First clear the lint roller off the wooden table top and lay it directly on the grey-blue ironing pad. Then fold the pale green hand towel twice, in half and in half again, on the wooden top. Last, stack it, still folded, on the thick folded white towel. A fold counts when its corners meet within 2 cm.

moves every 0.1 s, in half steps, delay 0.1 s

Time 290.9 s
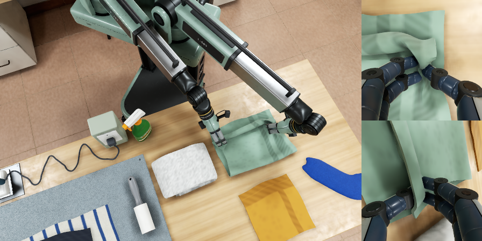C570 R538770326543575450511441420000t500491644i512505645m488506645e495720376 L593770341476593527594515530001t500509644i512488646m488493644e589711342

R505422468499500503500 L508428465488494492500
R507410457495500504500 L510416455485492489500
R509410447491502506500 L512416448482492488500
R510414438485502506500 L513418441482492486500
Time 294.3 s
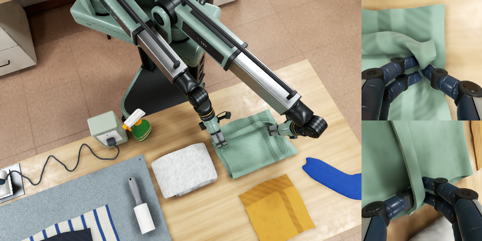C570 R537770325541576450512441420000t500491644i512505645m488506645e496719374 L593771340476593528594515530001t500509644i512488646m488493644e590711340

R499492492t500495500i500508501m500508501 L498496501t500509501i500495500m500490502
R499492492t500492501i500509501m500509501 Lt500510502i500494500m500489502
R499492492t500485502i500516502m500516502 Lt500517502i500488500m500483502
R498492494t500491501i500509501m500509501 L498494501t500509501i500493500m500492501
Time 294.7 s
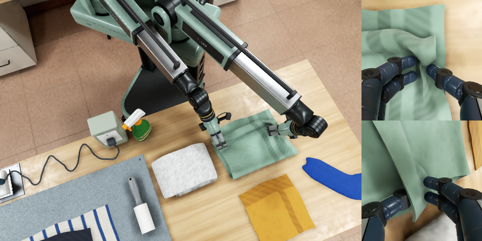C570 R537770324541576450512441420009t500486645i512512646m488512646e496718373 L593771340476593528594515530015t500516645i512484646m488485646e590711340

R494492507501498497500t500492501i500508501m500508501 L499482498t500509500i500491500m500491500
R489490521503498497500t500497500i500503500m500503500 L501468497i500495500m500495500
R483490534504498494500 L503458497497500499500t500510500i500490500m500489500
R481490540505500496500 L502452499495498498500
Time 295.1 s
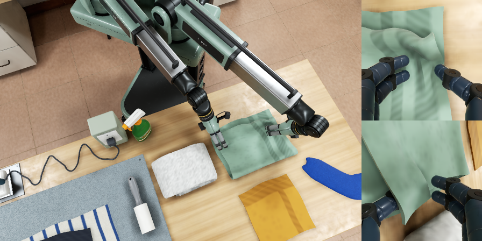C570 R537768325542576451512442419027t500477646i512521647m488521647e495717374 L594768339476593528594515530035t500527645i512474646m488475647e590709340

R479490540506500493500 L497448503490496495500
R479490540507498495500 L492446507482494492500i500497500
R474486543507498497500 L488440509475492486500
R468482545510496498500t500495500i500506500m500506500 L485438512471492486500
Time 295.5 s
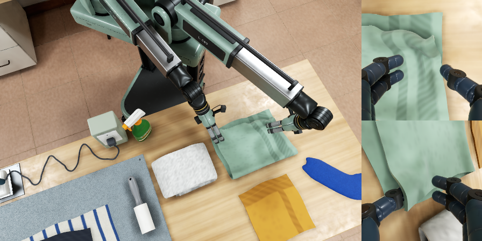C570 R533767332545577454511444418028t500477646i512522647m488522647e490716379 L594759340479596521594514531049t500534646i512468647m488467647e588701343

R463476547511496500500t500489500i500511500m500511500 L485438512470490484500
R459470544514494503500 L485442512471492486500
R452458536516494509500 L487452510476492488500
R446448528521492515500 L490462508482494492500
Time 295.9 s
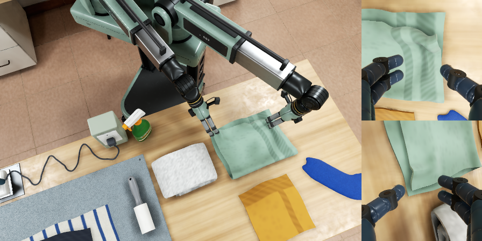C570 R527763340546580460513450414046t500467646i512531647m488531647e484712384 L592749341487599503594511533049t500534646i512467647m488467647e581691355

R444440522523492521500 L493478505490496495500
R445438518524490523500
R451446513521492522500
R462458508517494517500
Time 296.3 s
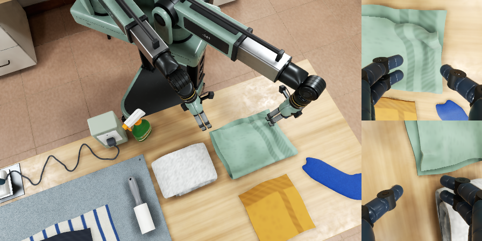C570 R518754345538589473522463410050t500466646i512532647m488533647e480700382 L591746342490599496593511535049t500534646i512467647m488467647e578687361

R476474505
hold
hold
hold
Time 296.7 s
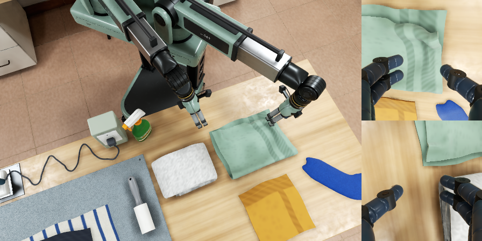C570 R514750346533592479526470408050t500466646i512532647m488533647e479693379 L591746342490599496593511535049t500534646i512467647m488467647e578687361

hold
L504502505498502505500t500498500i500501500m500502500
L509506512496506512500t500493499i500505499m500505499
L519514521494508522500t500497500i500502500m500502500
L525518527491510527500t500492498i500506499m500506499
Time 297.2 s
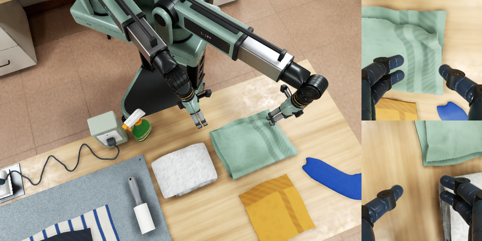C570 R514750346533592479526470408050t500466646i512532647m488533647e479693379 L592747343486599495593515533044t500531645i512469646m488470646e580687362

L530522531491512532500t500501500i500500501m500500501
L531524531490514534500
L529528529490514534500t500504501
L525530527490512534500i500499500m500499500
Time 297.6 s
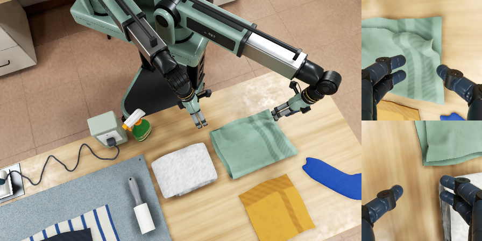C570 R514750346533592479526470408050t500466646i512532647m488533647e479693379 L597751348467594492591534525042t500530645i512470647m488471647e594693366

L516536519491512532500
L509540512493510531500
L502544506494510528500
L496546501496510527500
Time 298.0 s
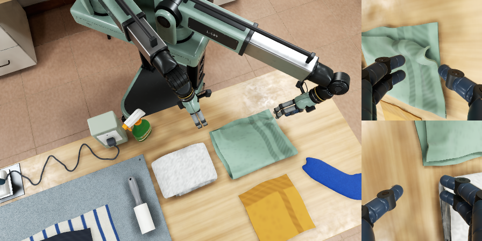C570 R514750346533592479526470408050t500466646i512532647m488533647e479693379 L599758351449585490584552517044t500531645i512470647m488470647e607702370

L491544499496508523500
L486538497498506518500
L479528495
L474518495500502504500
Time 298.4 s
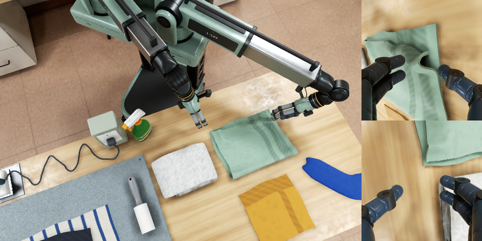C570 R514750346533592479526470408050t500466646i512532647m488533647e479693379 L598765351437577491576563512044t500531645i512470647m488470647e614713369

L479510495
hold
hold
hold
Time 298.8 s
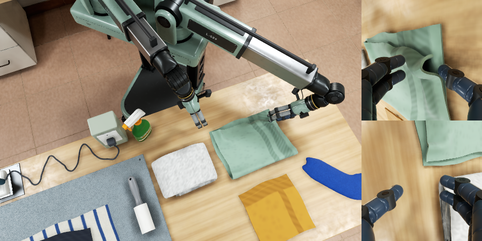C570 R514750346533592479526470408050t500466646i512532647m488533647e479693379 L595767350436577491576564511044t500531645i512470647m488470647e612716368

L488496503
L476496505
L467496504
L466496501
L466496496
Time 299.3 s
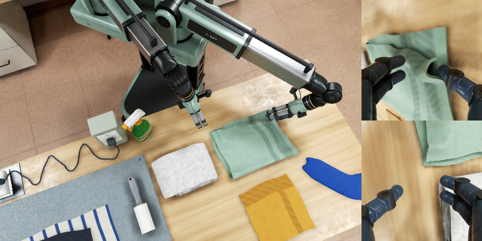C570 R514750346533592479526470408050t500466646i512532647m488533647e479693379 L592767351436577491576564511044t500531645i512470647m488470647e609716369

L468492495
L473486498
L481478501
L488476507
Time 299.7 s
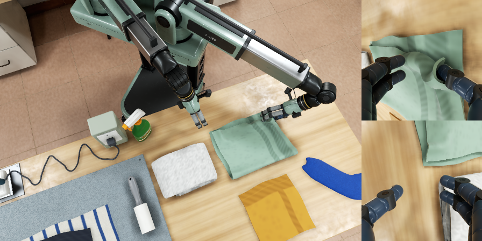C570 R514750346533592479526470408050t500466646i512532647m488533647e479693379 L587766350437577491576564511044t500531645i512470647m488470647e604715369

L491476510
L492484518
L491494525
L491500532
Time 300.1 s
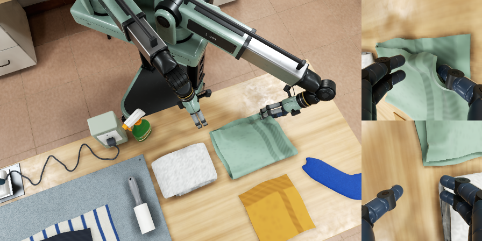C570 R514750346533592479526470408050t500466646i512532647m488533647e479693379 L585763352437577491576564511044t500531645i512470647m488470647e602712370

L489504532
L489506532
L488510535
L489510537
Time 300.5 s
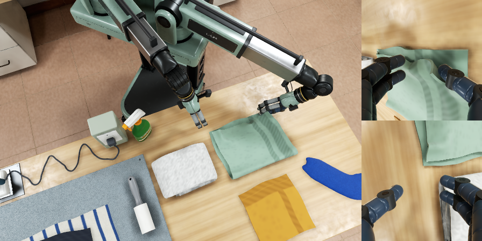C570 R514750346533592479526470408050t500466646i512532647m488533647e479693379 L584764357436577491576564511044t500531645i512470647m488470647e601713375

L489510537
L489508537
L491504538
L491498538501498497500
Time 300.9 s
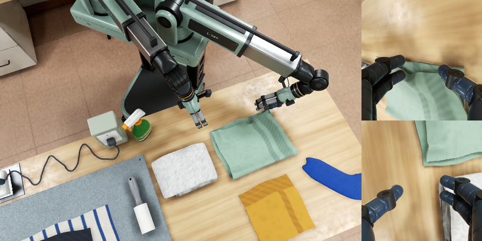C570 R514750346533592479526470408050t500466646i512532647m488533647e479693379 L582766364436577491576564511044t500531645i512470647m488470647e599714380

L492490533502496495500
L497478519506494487500
L501466504510490481500
L506456493512488476500
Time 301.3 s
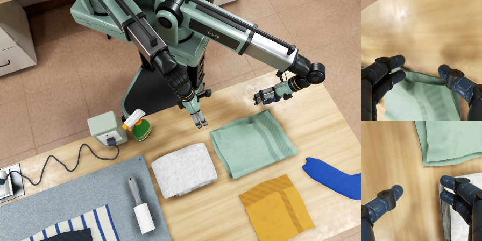C570 R514750346533592479526470408050t500466646i512532647m488533647e479693379 L582765369439579490577562513044t500531645i512470647m488470647e596713386

L506452489514486475500
L506452487514486475500
L505454485514484475500
L504460488511486479500
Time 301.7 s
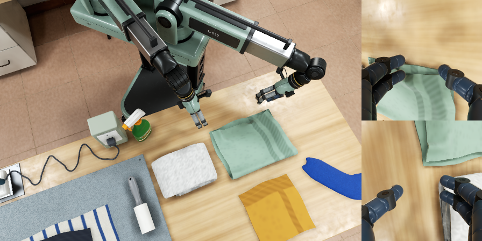C570 R514750346533592479526470408050t500466646i512532647m488533647e479693379 L583758368451587493584549524044t500531645i512470647m488470647e590702384

L501468491508490482500
L500480496
L497490499502498495500
hold
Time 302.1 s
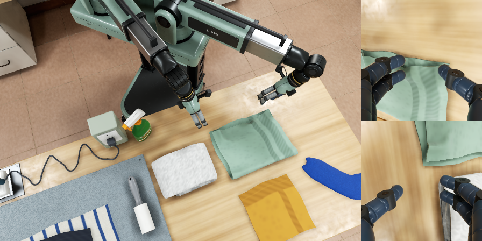C570 R514750346533592479526470408050t500466646i512532647m488533647e479693379 L584752366462592494587538532044t500531645i512470647m488470647e586696382

hold
L496498495502494499500t500502500i500498500m500498500
L492498490503486497500
L487500484506476493500
